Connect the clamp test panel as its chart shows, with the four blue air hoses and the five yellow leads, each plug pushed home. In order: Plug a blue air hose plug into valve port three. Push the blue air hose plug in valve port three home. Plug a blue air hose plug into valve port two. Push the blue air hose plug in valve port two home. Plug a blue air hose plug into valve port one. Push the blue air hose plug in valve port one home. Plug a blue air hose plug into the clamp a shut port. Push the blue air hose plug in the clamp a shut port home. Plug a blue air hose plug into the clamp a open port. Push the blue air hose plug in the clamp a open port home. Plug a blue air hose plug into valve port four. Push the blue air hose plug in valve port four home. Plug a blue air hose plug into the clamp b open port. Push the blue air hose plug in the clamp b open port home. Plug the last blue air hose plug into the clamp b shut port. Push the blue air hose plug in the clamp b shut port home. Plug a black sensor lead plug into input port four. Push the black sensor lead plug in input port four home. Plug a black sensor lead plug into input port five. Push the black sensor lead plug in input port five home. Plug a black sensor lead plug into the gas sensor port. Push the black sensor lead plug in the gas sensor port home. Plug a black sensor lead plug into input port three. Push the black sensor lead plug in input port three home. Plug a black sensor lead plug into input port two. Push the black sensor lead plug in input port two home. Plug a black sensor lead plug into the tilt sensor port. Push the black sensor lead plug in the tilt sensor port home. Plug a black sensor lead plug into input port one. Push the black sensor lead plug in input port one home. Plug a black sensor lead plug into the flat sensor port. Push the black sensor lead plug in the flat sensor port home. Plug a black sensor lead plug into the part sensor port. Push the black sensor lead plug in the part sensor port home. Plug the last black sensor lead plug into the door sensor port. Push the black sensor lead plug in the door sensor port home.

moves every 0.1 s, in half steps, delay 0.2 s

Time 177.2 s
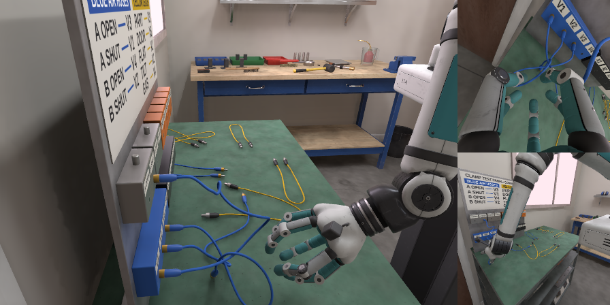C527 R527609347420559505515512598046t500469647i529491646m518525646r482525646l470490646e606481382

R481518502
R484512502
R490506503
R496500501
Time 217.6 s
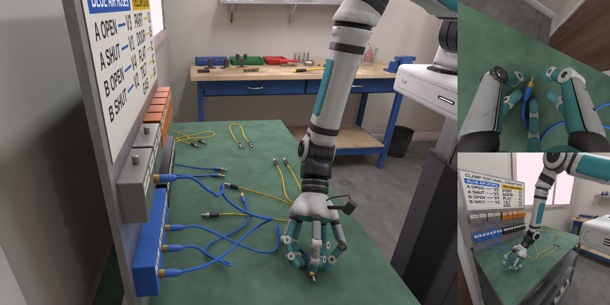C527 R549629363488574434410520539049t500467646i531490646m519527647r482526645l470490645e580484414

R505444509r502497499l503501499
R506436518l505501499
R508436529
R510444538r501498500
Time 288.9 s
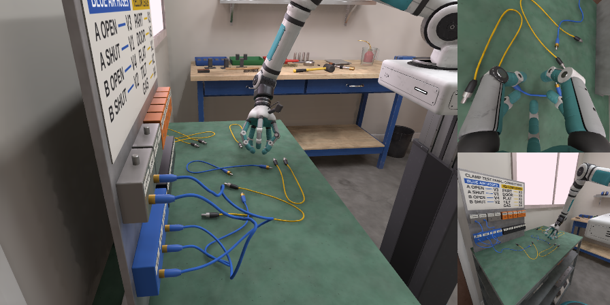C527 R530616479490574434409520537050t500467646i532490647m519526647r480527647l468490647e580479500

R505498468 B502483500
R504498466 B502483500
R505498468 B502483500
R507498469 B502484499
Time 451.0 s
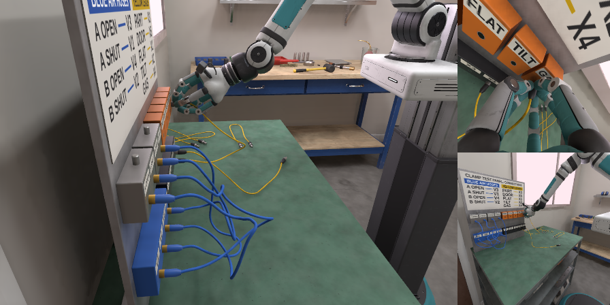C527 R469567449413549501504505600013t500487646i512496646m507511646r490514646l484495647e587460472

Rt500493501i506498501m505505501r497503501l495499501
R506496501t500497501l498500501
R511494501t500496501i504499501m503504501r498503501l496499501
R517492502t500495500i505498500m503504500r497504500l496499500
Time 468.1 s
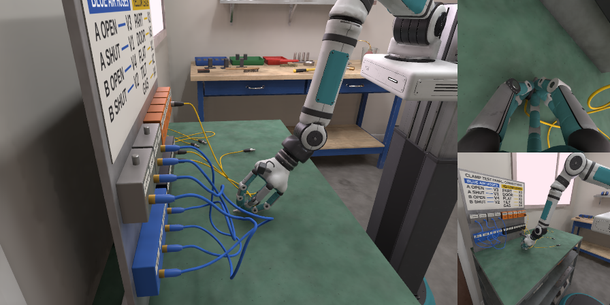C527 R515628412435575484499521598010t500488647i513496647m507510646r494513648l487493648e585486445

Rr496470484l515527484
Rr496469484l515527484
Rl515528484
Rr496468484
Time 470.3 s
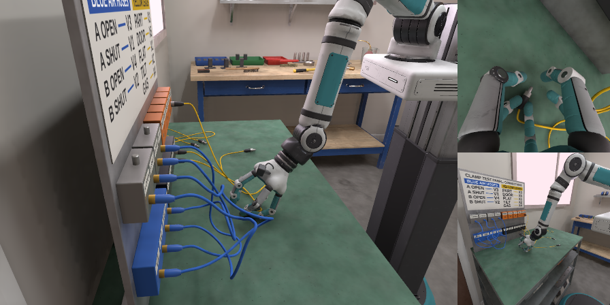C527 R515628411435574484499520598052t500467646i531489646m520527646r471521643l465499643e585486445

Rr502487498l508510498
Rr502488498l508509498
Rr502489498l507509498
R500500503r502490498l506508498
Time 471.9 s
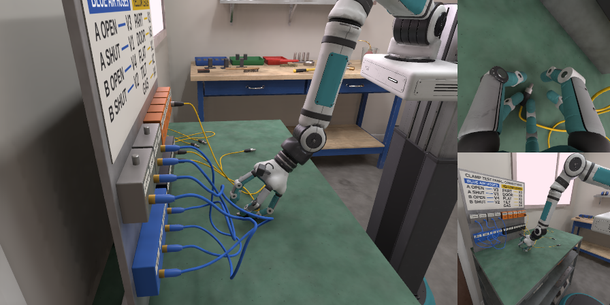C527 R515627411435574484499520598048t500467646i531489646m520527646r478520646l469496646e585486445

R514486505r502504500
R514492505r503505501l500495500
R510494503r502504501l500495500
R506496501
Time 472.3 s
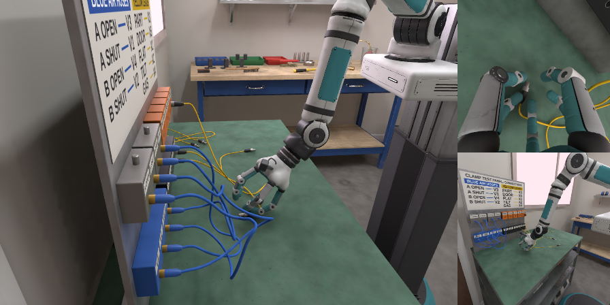C527 R516624412435574484499521598049t500467646i531489646m520527646r479523646l468495646e586483445

hold
hold
hold
hold
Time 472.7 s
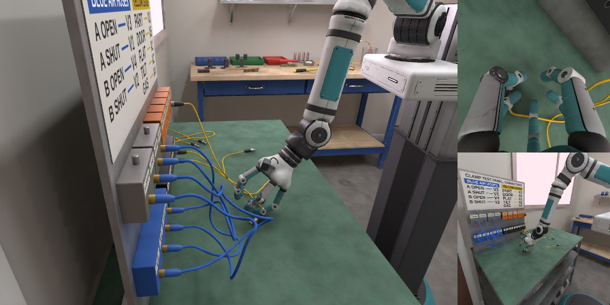C527 R517624412435574484499520598050t500467646i531489646m520527646r481526647l468491646e587482445

hold
hold
hold
hold
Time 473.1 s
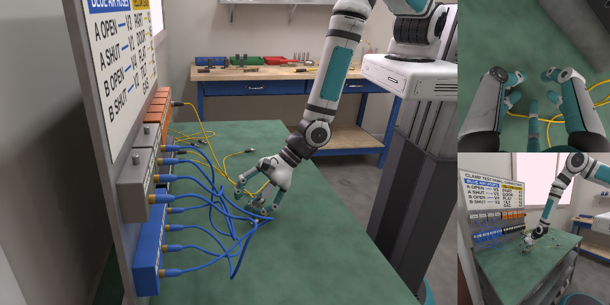C527 R517624412435574484499520598050t500467646i531489646m520527646r481526647l468491646e587482445

hold
hold
hold
hold
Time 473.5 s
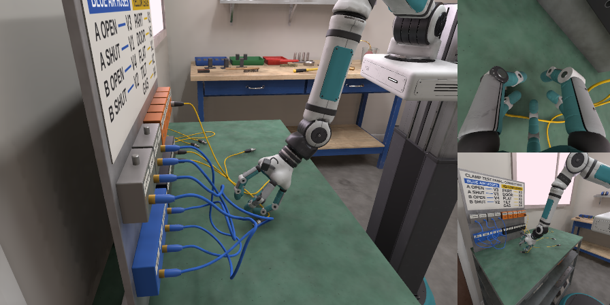C527 R517624412435574484499520598050t500467646i531489646m520527646r481526647l468491646e587482445

hold
hold
hold
hold
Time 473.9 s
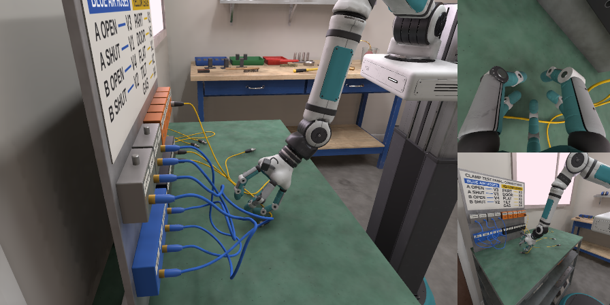C527 R517624412435574484499520598050t500467646i531489646m520527646r481526647l468491646e587482445

hold
hold
hold
hold
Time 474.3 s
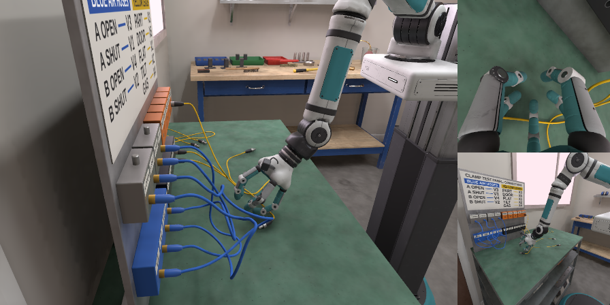C527 R517624412435574484499520598050t500467646i531489646m520527646r481526647l468491646e587482445

hold
hold
hold
hold
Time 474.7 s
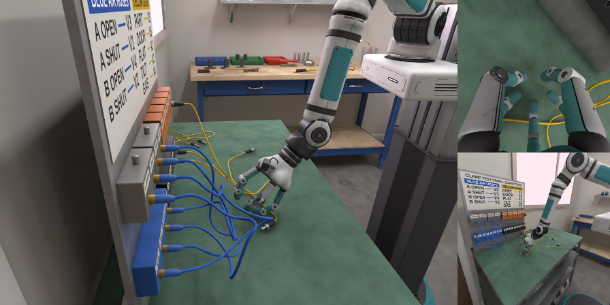C527 R517624412435574484499520598050t500467646i531489646m520527646r481526647l468491646e587482445

hold
hold
hold
hold
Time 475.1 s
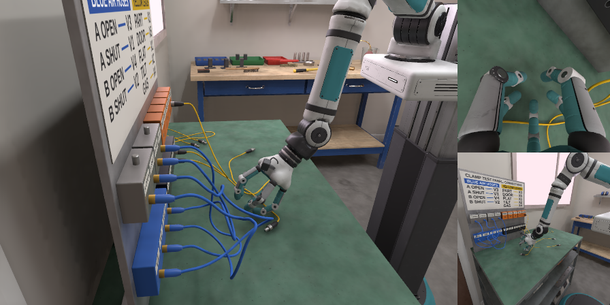C527 R517624412435574484499520598050t500467646i531489646m520527646r481526647l468491646e587482445

hold
hold
hold
hold
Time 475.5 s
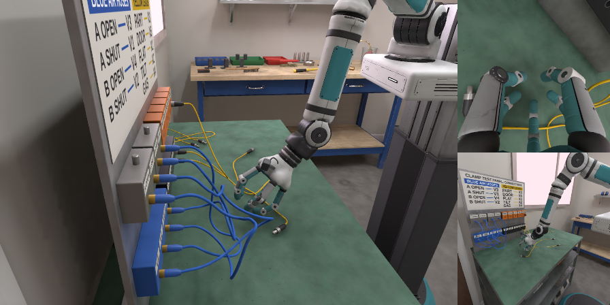C527 R517624412435574484499520598050t500467646i531489646m520527646r481526647l468491646e587482445

hold
hold
hold
hold
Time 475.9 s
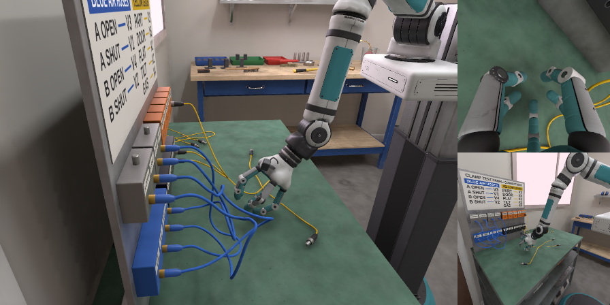C527 R517624412435574484499520598050t500467646i531489646m520527646r481526647l468491646e587482445

hold
hold
hold
hold
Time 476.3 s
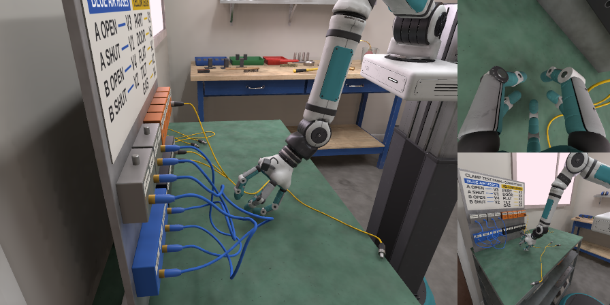C527 R517624412435574484499520598050t500467646i531489646m520527646r481526647l468491646e587482445

R517488505500486500500
R532480505500474500500
R536478507500470500500
R533482507500468500500
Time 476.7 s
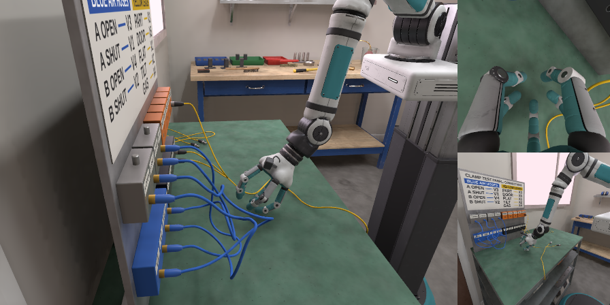C527 R519623412436574479492520598050t500467646i531489646m520527646r481526647l468490646e587481446

R532486505499468498500
R534488504499468498500
R535490506498472501500
R535492506498476501500
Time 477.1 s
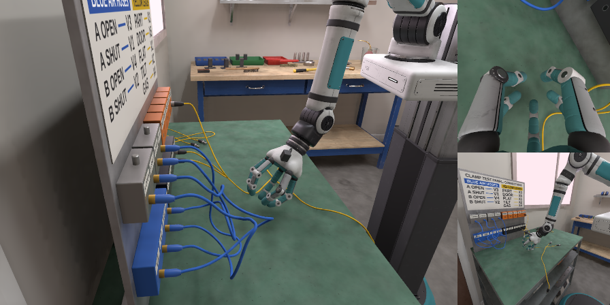C527 R527620412443574465470520593050t500467646i531489646m520527646r481526647l468490646e586476451

R524494504499486498500
R510496503499494498500
R504498502500498500500
hold
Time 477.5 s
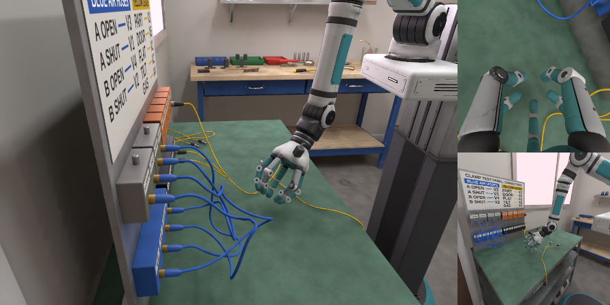C527 R533618413449574457457521588050t500467646i531489646m520527646r481526647l468490646e586473454

hold
hold
hold
hold
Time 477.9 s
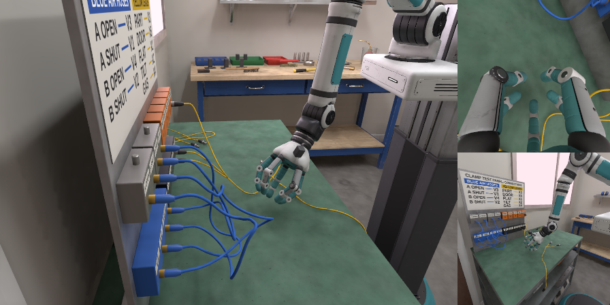C527 R533618413449574457456521587050t500467646i531489646m520527646r481526647l468490646e586473454

hold
hold
hold
hold
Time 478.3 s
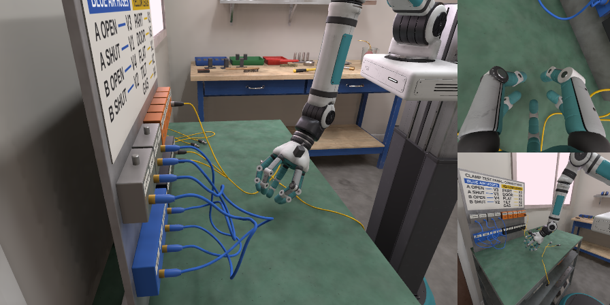C527 R533618413449574457456521587050t500467646i531489646m520527646r481526647l468490646e586473454

hold
hold
hold
hold
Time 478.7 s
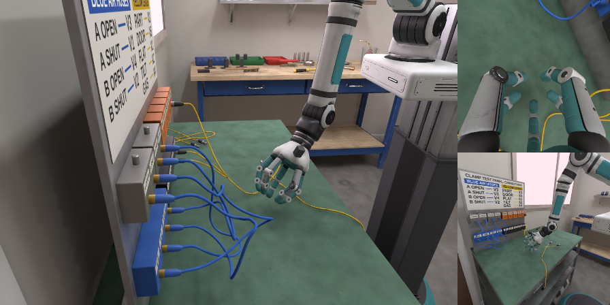C527 R533618413449574457456521587050t500467646i531489646m520527646r481526647l468490646e586473454

hold
hold
hold
hold
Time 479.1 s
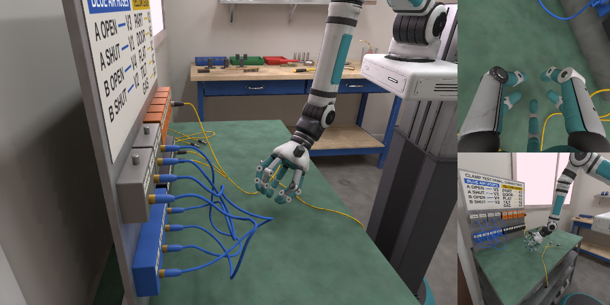C527 R533618413449574457456521587050t500467646i531489646m520527646r481526647l468490646e586473454

hold
hold
hold
hold
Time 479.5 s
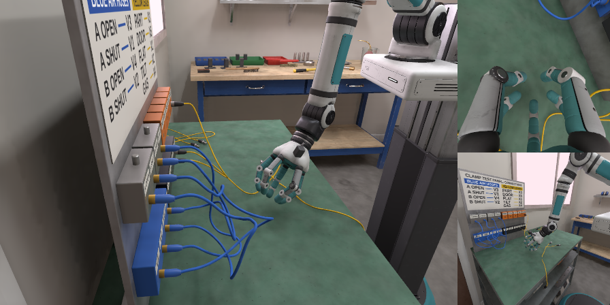C527 R533618413449574457456521587050t500467646i531489646m520527646r481526647l468490646e586473454

hold
hold
hold
hold
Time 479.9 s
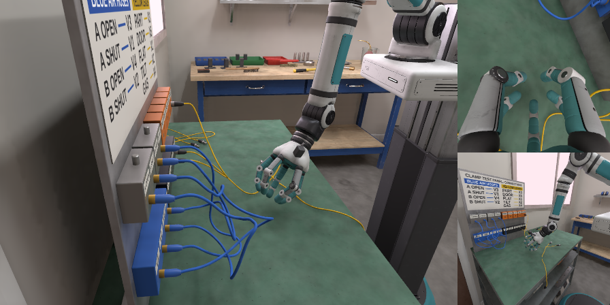C527 R533618413449574457456521587050t500467646i531489646m520527646r481526647l468490646e586473454

R505496519500514500500
R507496538500530500500
R506496541500536500500
R507498538500538500500
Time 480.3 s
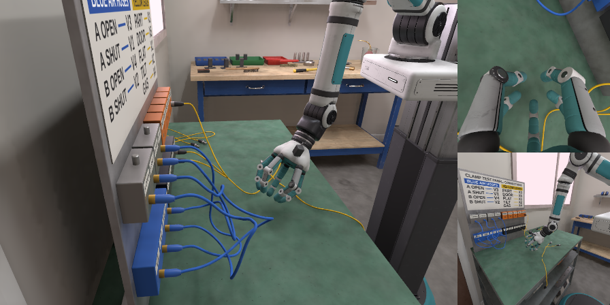C527 R533618414447574459460521589050t500467646i531489646m520527646r481526647l468490646e586473454

R506498533500538500500
R505498532501536502500
R505498532501536502500
R506498531500536500500
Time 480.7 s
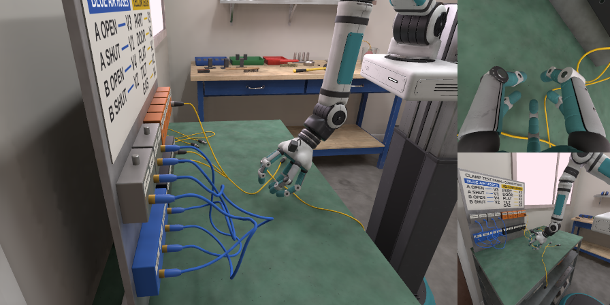C527 R534618423437574477489521597050t500467646i531489646m520527646r481526647l468490646e589472451

R505496529500536500500
R505496526501536502500
R505496526501538502500
R505496526500538500500
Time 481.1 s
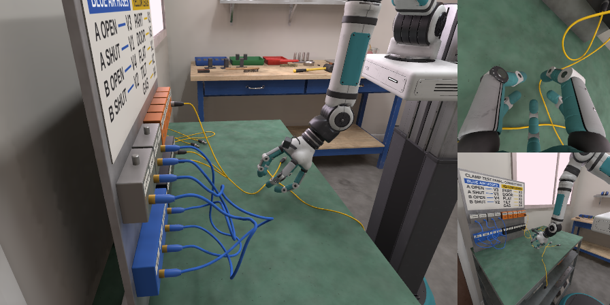C527 R534618430433574494515521596050t500467646i531489646m520527646r481526647l468490646e592471448

R503496526500536500500
R503498526500536500500
R505498526502536499500
R505496526502536499500
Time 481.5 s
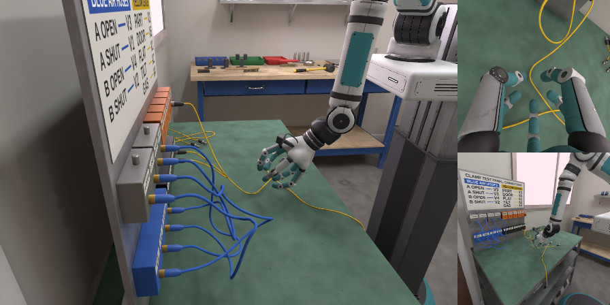C527 R535617436434574513541521589050t500467646i531489646m520527646r481526647l468490646e594472445

R505496526501536502500
R505496526501536502500
R505496526500536500500
R503496526500536500500
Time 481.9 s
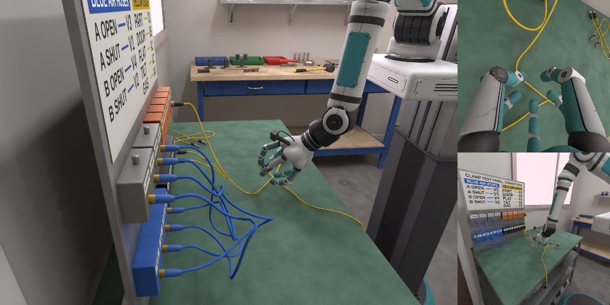C527 R535617441439574528561521576050t500467646i531489646m520527646r481526647l468490646e594473444

R502498529500536500500
R504498528500536500500
R505498529500538500500
R503498530500536500500
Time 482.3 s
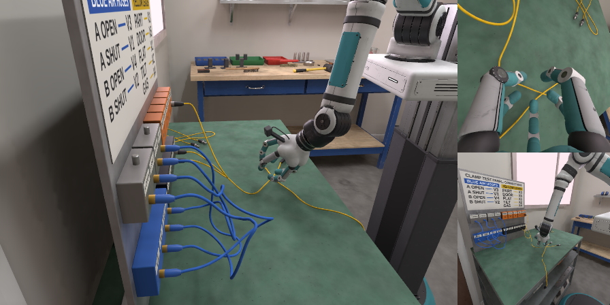C527 R536617448451574545581521554050t500467646i531489646m520527646r481526647l468490646e593474444

R502498532500536500500
R502498532500536500500
R503496533502536499500
R504494535502536499500
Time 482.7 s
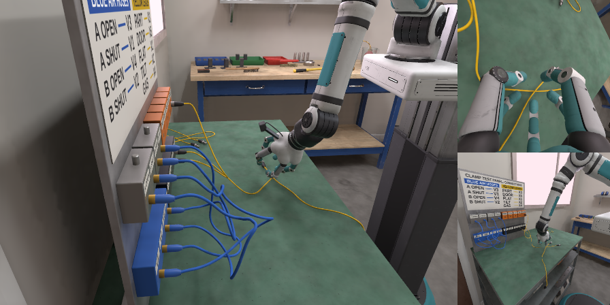C527 R537617455465574557593521530050t500467646i531489646m520527646r481526647l468490646e590476445

R504494538500534500500
R502496539500532500500
R501496527500520500500
R503496513500508500500
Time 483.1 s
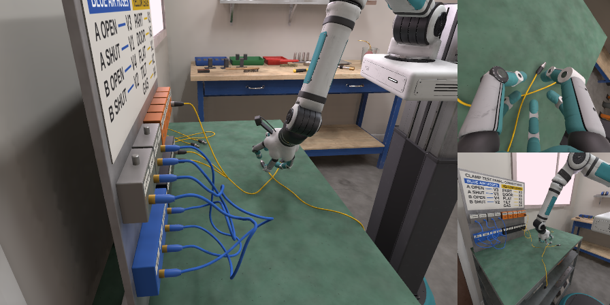C527 R538616462482574564598520504050t500467646i531489646m520527646r481526647l468490646e586478449

hold
hold
hold
hold
hold
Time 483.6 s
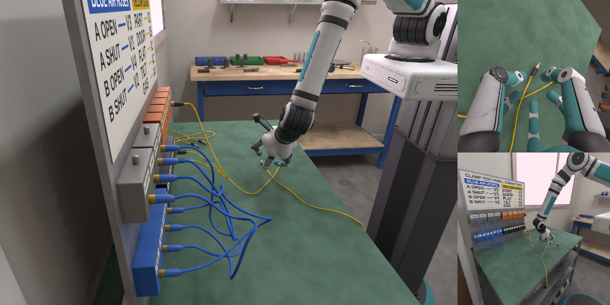C527 R538616465486574565598520498050t500467646i531489646m520527646r481526647l468490646e585478451

R496514531500506500500
R492528557500510500500
R491532566498512501500
R490528556500512503500
R496528544501508502500
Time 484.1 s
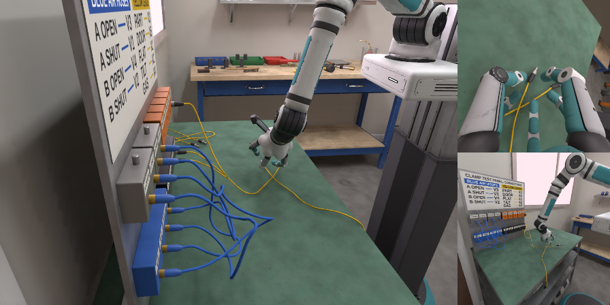C527 R537620472489574566598520493050t500467646i531489646m520527646r481526647l468490646e582481453

R499526534
R501524524
R501520514t500501500i499501500m499499500r501499500l501499500
R502516509t500505500i496502500m497497500r503496500l504501500
